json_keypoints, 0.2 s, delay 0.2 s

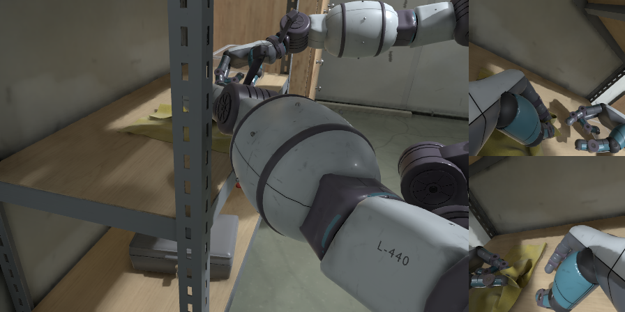R 588 -316 501, 1 77 -64, 100 1 2, 19, tips 22 31 153, 22 85 155, 9 54 93. L 587 -210 509, -1 -94 -35, -100 0 1, 0, tips 21 -48 153, 25 -67 155, 9 -56 80. Camera 359 517 757, 22 -86 -45, -96 -27 4
{"right": {"points": [587.4, -408.7, 577.4, 568.7, -316.4, 500.5, 607.4, -316.0, 501.3], "thumb": [21.5, 30.8, 153.2], "index": [22.5, 85.4, 154.7], "middle": [8.7, 54.3, 92.7]}, "left": {"points": [587.7, -97.4, 550.9, 577.1, -209.6, 508.7, 597.1, -209.7, 508.5], "thumb": [20.8, -48.0, 152.9], "index": [24.6, -67.2, 155.3], "middle": [9.0, -55.9, 79.7]}}

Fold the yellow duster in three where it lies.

{"right": {"points": [581.0, -382.9, 576.9, 561.3, -290.9, 500.7, 593.6, -289.7, 500.7], "thumb": [21.6, 34.6, 153.2], "index": [23.0, 81.1, 154.8], "middle": [8.7, 54.4, 93.5]}, "left": {"points": [587.7, -97.5, 550.9, 577.0, -209.7, 508.6, 597.0, -209.8, 508.4], "thumb": [22.2, -55.2, 150.8], "index": [25.7, -58.9, 152.6], "middle": [9.1, -55.9, 79.9]}}
